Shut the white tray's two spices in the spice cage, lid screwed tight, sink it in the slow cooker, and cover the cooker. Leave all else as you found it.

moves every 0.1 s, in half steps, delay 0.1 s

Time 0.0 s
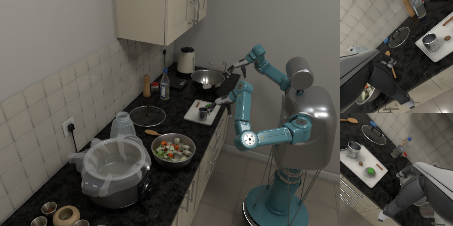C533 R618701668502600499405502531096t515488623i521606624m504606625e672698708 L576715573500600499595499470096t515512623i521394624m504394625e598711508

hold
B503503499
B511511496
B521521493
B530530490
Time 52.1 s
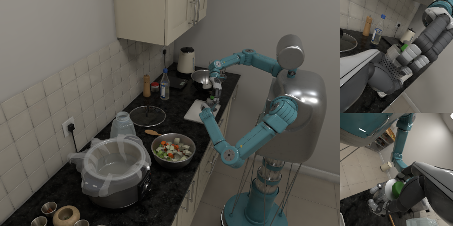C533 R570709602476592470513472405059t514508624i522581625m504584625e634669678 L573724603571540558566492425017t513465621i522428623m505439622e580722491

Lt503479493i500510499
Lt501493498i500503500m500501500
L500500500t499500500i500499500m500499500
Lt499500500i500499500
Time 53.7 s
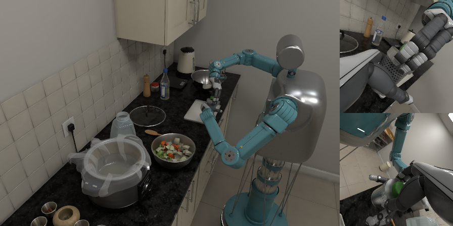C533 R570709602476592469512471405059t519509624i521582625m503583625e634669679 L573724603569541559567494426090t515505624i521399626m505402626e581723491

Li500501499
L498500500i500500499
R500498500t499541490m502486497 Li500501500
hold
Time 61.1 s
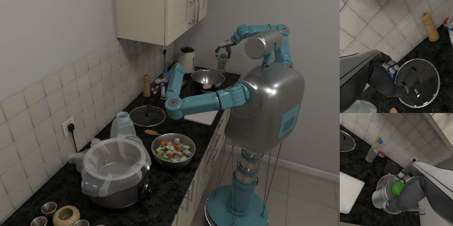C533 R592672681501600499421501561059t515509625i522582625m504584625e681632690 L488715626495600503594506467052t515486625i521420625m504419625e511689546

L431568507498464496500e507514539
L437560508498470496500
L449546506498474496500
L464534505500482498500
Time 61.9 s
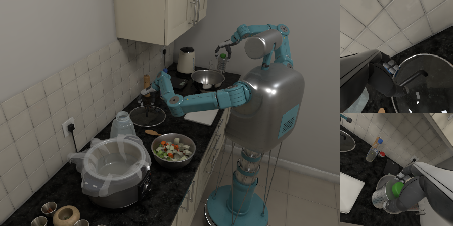C533 R592672681501600499421502561059t515509625i522582625m504584625e681632690 L468734628501600499600499502052t515486625i521420625m504419625e514693559

hold
L500512504500506500500t500495500i500504500m500504500
L499526508500512500500i500505500m500505500
L499542512500514500500t500499500i500501500m500502500
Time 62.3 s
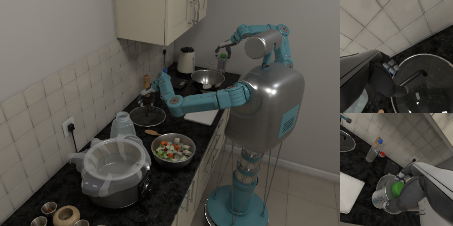C533 R592672681501600499421502561059t515509625i522582625m504584625e681632690 L468736629501600499600499499048t515485625i521421625m504421625e514694559

L501548512500512500500t500491498i500506499m500503499
L501544508500508500500t500499500i500502500m500501500
L502532504t500492499i500506500m500503500
L500516500t500503501i500499501m500501501
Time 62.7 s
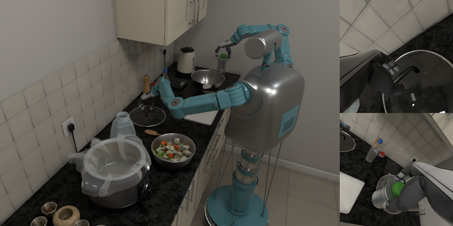C533 R592673681501600499421502561059t515509625i522582625m504584625e681632690 L468745631501600498600499492039t515479624i521426625m504424625e516697559

hold
Rt503543489m501485497
L500500500t500497500i500504500m500503500
Lt500494500i500506500m500506500
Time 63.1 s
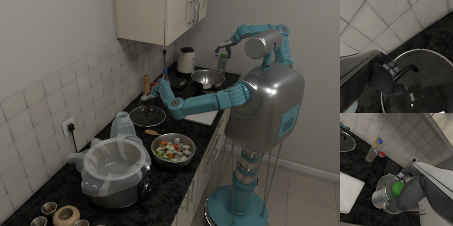C533 R592672681501600499421502561059t515509625i522582625m504584625e681632690 L468746631501600498600499492041t515481625i521425626m504425626e516698559

Li500506500
Lt500495500i500506500m500506500
Lt500495500i500506500m500506500
Lt500495500i500506500m500506500
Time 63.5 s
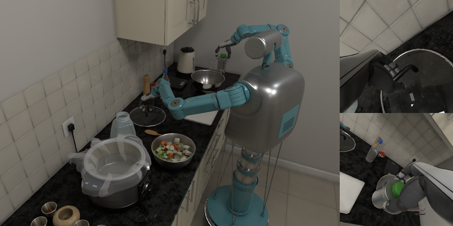C533 R592672681501600499421502561059t515509625i522582625m504584625e681632690 L468746631501600498600499492027t515475625i521433626m504432626e516698559

Lt500495500i500506500m500506500
Lt500495500i500506500m500506500
Lt500495500i500507500m500506500
Lt500495500i500507500m500506500
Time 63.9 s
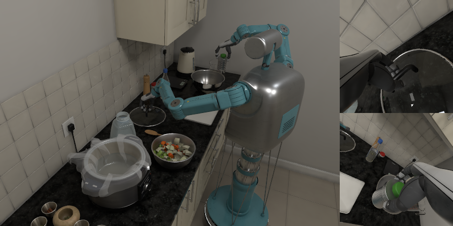C533 R592672681501600499421502561059t515509625i522582625m504584625e681632690 L468746631501600498600499492014t515469625i521440626m504439626e516698559

Lt500494499i500507499m500506499
Lt500494499i500507499m500506499
Lt500495500i500502500m500506500
Lt501486495i499510496m500504498
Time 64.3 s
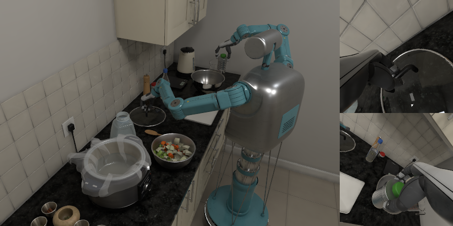C533 R592673681501600499421502561059t515509625i522582625m504584625e681632690 L468746631501600498600499492003t516464625i521446626m504447625e516698559

Lt503472487i498520490m500507495
Lt505462478i498528484m501510492
Lt505464480
Lt504466481m500510495
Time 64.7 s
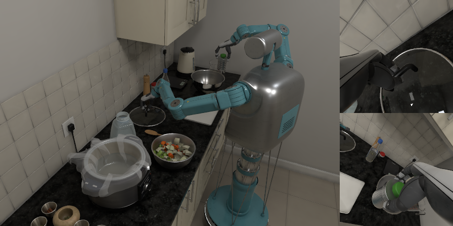C533 R592673681501600499421502561059t515509625i522582625m504584625e681632690 L468747631501600498600499492000t516458623i521448625m505450623e516698559

Lt505469483
hold
Lt508468482i498526486
hold
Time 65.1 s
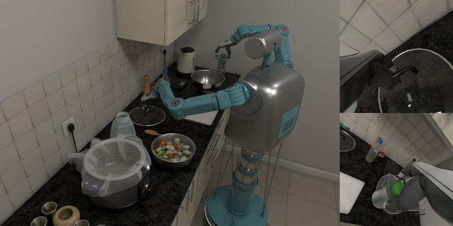C533 R592672681501600499421502561059t515509625i522582625m504584625e681632690 L468747631501600499600499492000t513458622i521449624m502451623e516698559

Rt504542489
L500494500
L500492500
hold
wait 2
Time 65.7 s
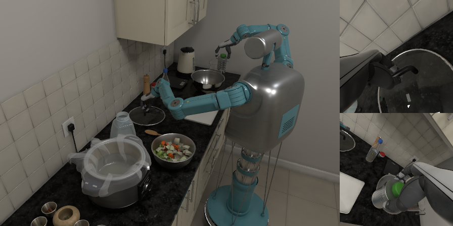C533 R592673681501600499421502561059t516509625i522582625m504584625e681632690 L468746631501600499600499492000t514458622i521449625m502452623e516698559

L502480498
L504462498500502500500
L514440497i498527485
L528424494500504500500e487472483
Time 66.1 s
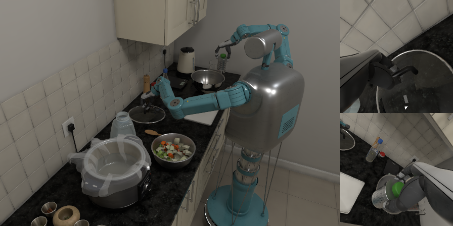C533 R592673681501600499421502561059t516509625i522582625m504584625e681632690 L469742630501600499600499491000t514458622i521449625m502452623e515697559

L545416491500506500500e486470477
L555418486500506500500e488474477
L559418486500508500500e489476481
L559416486500508500500e491474487
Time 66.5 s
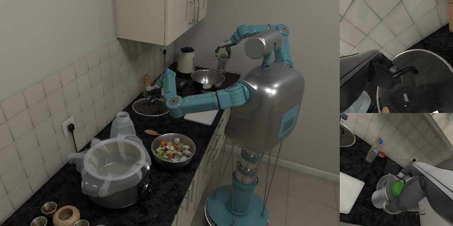C533 R592673681501600499421502561059t516509625i522582625m504584625e681632690 L478725628500600499599500487000t514458622i521449625m502452623e513692554

L561416484498508500500e492476495
L561418484498508498500e492474499
L561418486498508498500e490460499
L559418486500508500500e488440497
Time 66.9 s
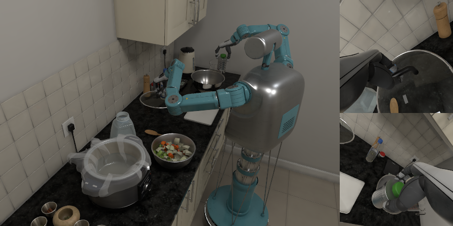C533 R592673681501600499421502561059t516509625i522582625m504584625e681632690 L491709625500600499598500481000t514458622i521449625m502452623e511687552

L559416486500508500500e488426495
L561418484498506498500e490420495
L561416486498506498500t508467482i498528485e494414496
L561416488498508498500e500414500
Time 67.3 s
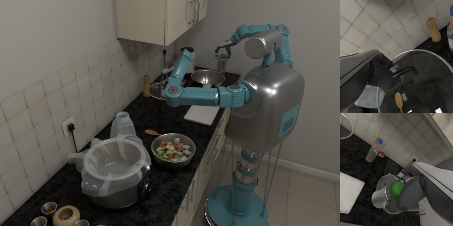C533 R592673681501600499421502561059t516509625i522582625m504584625e681632690 L503692622500600499597500476000t514458622i521450625m502453622e509673551

L557422488500508498500e504424500
Re500500500 L551432488500506500500e508434501
L539448491500504500500e508448501
L527464494t508466481i498528483m502506497e506462498
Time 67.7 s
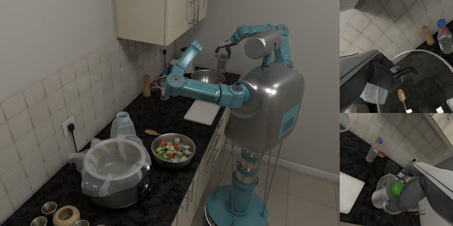C533 R592672681501600499421502561059t516509625i522582625m504584625e681632690 L514678619499600499596500471000t514459623i521450625m503453622e509658551

L514482497498502498500e504476498
hold
hold
L500496500
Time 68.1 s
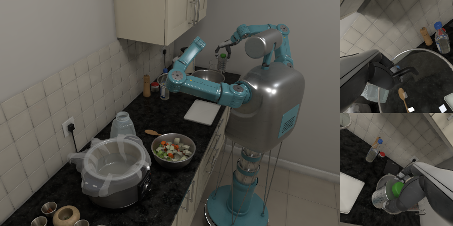C533 R592672681501600499421501561059t516509625i522582625m504584625e681631690 L517675619500600499595499470000t513459623i521451624m503453623e510652551

hold
hold
B498505502
B494514505
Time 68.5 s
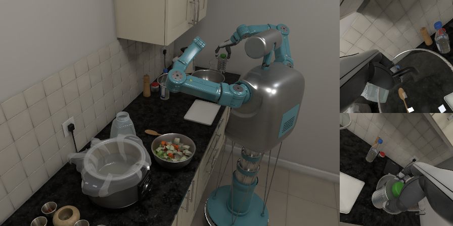C533 R592673681501600499421502561059t516509625i522582625m504584625e681631690 L517675619500600498595499470000t514458623i521451624m503453623e510652551

B490524509
B487534513
Lt510466481 B484542516
B481549518
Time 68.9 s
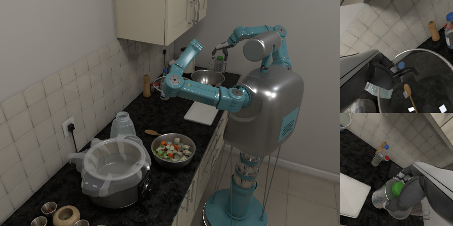C533 R583673668501600499419502559059t516509625i522582625m504584625e673632682 L510675604500600498596499473000t514458623i521451624m503453623e506652538

B479554520
L500496496 B477558522
B475560523
B475562523
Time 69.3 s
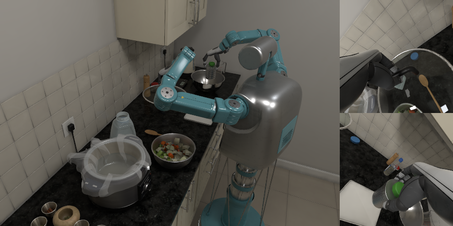C533 R566673641501600499415502553059t516509625i522582625m504584625e656631662 L497675572501600499598499479000t514459623i521451625m503453623e498652508

B476561523
B476559522
B478555521
Lm501505497 B480549519
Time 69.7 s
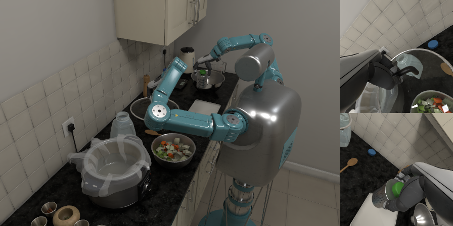C533 R549673609502600499412502547059t516509625i522582625m504584625e637631636 L485675536501600499599499486000t514459623i521451625m503453623e491652472

B483542516
B486535513
B490527510
B494517506
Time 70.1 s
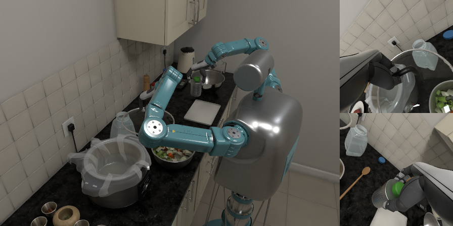C533 R539672588502600500410502543059t516509625i522582625m504584625e625631618 L479675511501600499600499491000t514459623i521451625m503453623e487652446

B498507503
B499505502
B498512504
B497524508
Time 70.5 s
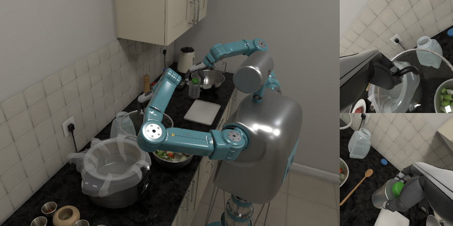C533 R537673584501600499409502542059t516509625i522582625m504584625e622631613 L478675507501600498600499492000t514459623i521451625m503453623e486652439

B495535512
B493544516
B492551518
B492557520
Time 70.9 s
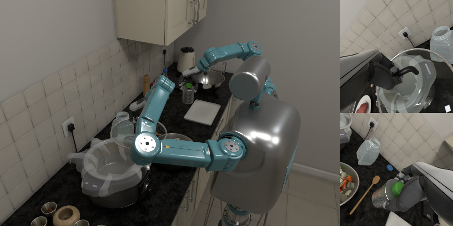C533 R526673566501600499408502539059t516509625i522582625m504584625e612631601 L469675487501600499600499496000t514459623i521451625m503453623e482652423

B491561521
B490564522
B490566523
Lt510466481i498528483m502504498 B490565523
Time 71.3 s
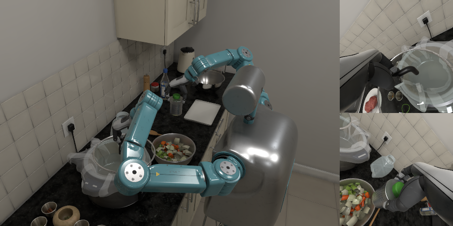C533 R509673536502600500405502532059t516509625i522582625m504584625e593631577 L458675453501600499600499503000t514459623i521451625m503453623e475652391

B490563522
B491559521
Lm500508495 B492555519
B493548517
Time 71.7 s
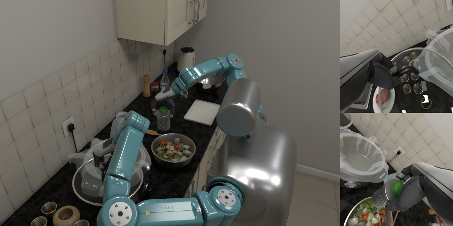C533 R494672504502600500403502526059t516509625i522582625m504584625e575631551 L449675418501600499600499509000t514459623i521451625m505452623e470652357

B494540514
B495531511
B497521508
B498511504
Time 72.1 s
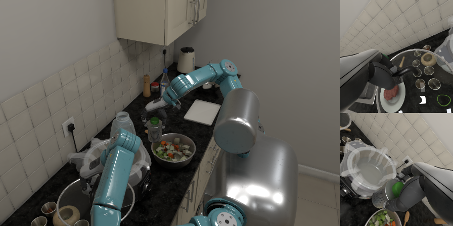C533 R486672485502600500403502522059t516509625i522582625m504584625e564631533 L444675397501600499599499513000t514459623i521451624m503454622e468652334

hold
hold
hold
hold
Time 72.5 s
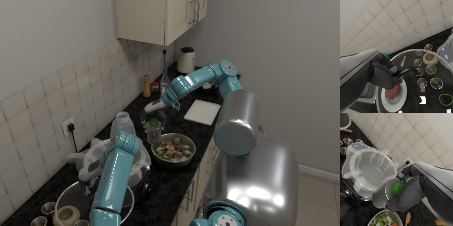C533 R486673484502600500402502522059t516509625i522582625m504584625e562631530 L444675396501600499599499514000t514459623i521451625m503454622e467652331

hold
hold
hold
R488498497
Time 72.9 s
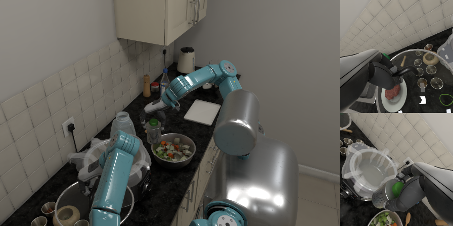C533 R486673483502600500402502522059t516509625i522582625m504584625e562631530 L444675395501600499599499514000t514459623i521451624m503454622e467652331

R468498494
R447498488
R431500483t502542489i498474494m502486497
R417498480
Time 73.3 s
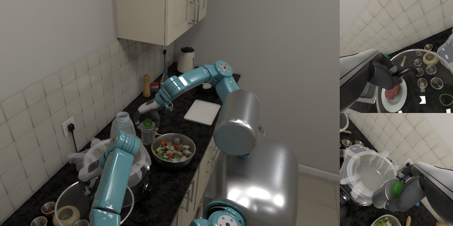C533 R478672482502600500402502522059t516509625i522582625m504584625e557631527 L444675395501600499599499514000t514459623i521451624m503454622e467652331

R409498478
R407500477
R407506479
R417524482e441512454
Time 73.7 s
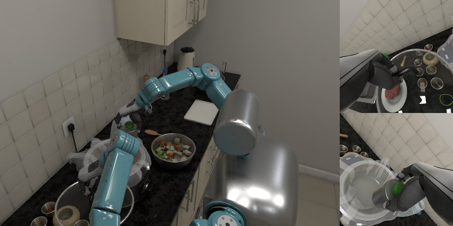C533 R459673477502600500402502522059t515509625i521582625m505584625e542631518 L444675395501600499599499514000t514459623i521451624m503454622e467652331

R435546485e452518465
R461566489
R482578495
R496586500
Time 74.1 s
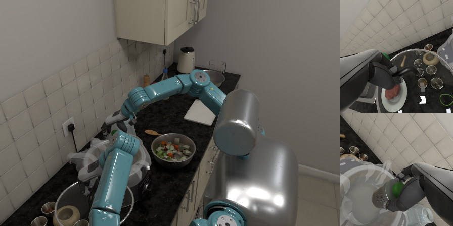C533 R447684474502600500402502522059t515509624i521582625m505584625e532635511 L444675395501600499599499514000t514459623i521451624m503454622e467652331

R500588502
R500586502
R500586500
R502584500t504543489i498473495m500485497
